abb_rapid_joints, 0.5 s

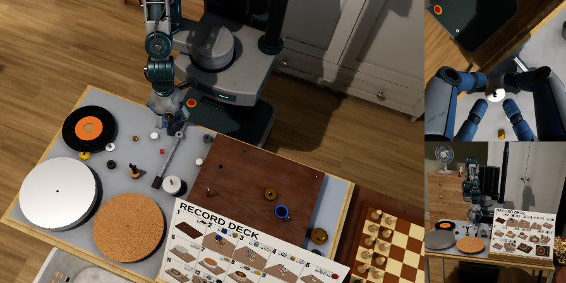R joints 85 -113 9 138 0 33 23, 307 -45 813, 0 0 -100, 100 8 0, 42, tips 0 -31 158, 30 0 157, 0 30 157, -30 0 157. Torso joints 530. Base. Camera 907 369 2053, -41 -18 -89, -42 91 1
MoveAbsJ [85.4,-112.6,9.1,137.8,0.0,33.2,22.8], vmax, fine, tool0;
g_MoveTo 41.5;
Set_thumb [0.0,-30.5,157.6];
Set_index [30.4,0.0,157.3];
Set_middle [0.0,30.0,157.3];
Set_ring [-30.4,0.0,157.4];
Set_torso [530.1];
Set_base [0.0,0.0,0.0];

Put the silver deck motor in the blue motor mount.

MoveAbsJ [85.3,-112.5,9.5,138.1,0.0,32.3,22.9], vmax, fine, tool0;
g_MoveTo 31.3;
Set_thumb [0.0,-25.1,156.6];
Set_index [25.1,0.0,156.4];
Set_middle [0.0,24.8,156.3];
Set_ring [-25.1,0.0,156.4];
